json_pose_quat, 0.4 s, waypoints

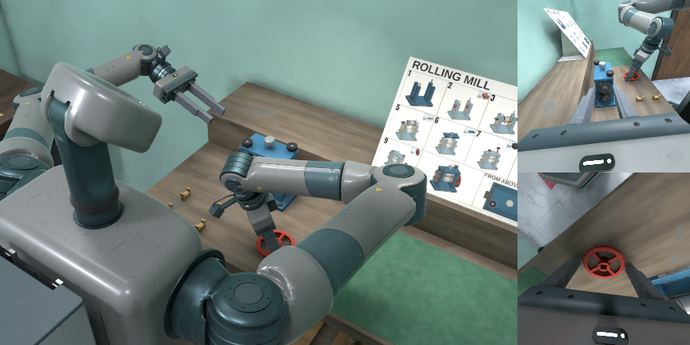R 516 -26 17, 25 -23 -94, 67 74 0, 109. L 691 284 183, -1 -94 -35, -100 0 5, 44. Base. Camera -285 -491 1008, 65 42 -64, 55 -84 1
{"right": {"position": [0.516, -0.026, 0.017], "rotation": [0.161, 0.356, 0.918, -0.062], "gripper": 0.109}, "left": {"position": [0.691, 0.284, 0.183], "rotation": [0.417, 0.591, -0.570, 0.391], "gripper": 0.044}, "base": [0.000, 0.000, 0.000]}

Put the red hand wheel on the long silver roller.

{"right": {"position": [0.515, -0.025, 0.025], "rotation": [0.161, 0.356, 0.918, -0.063], "gripper": 0.085}, "left": {"rotation": [0.417, 0.591, -0.570, 0.390]}}
